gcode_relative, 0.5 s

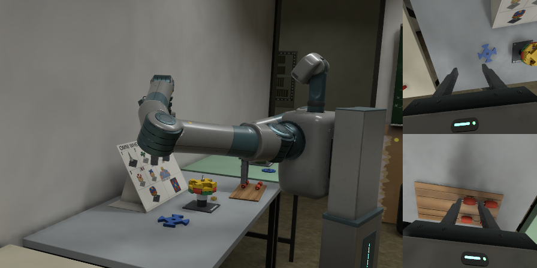R 545 -259 49, 0 0 -100, 44 -90 0, 52. L 400 444 263, 0 0 -100, 34 -94 0, 75. Base. Camera -627 1360 540, 67 -73 -13, -73 -68 4

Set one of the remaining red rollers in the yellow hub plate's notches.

T1 G91 G1 X0.2 Y-0.4 Z-7.0
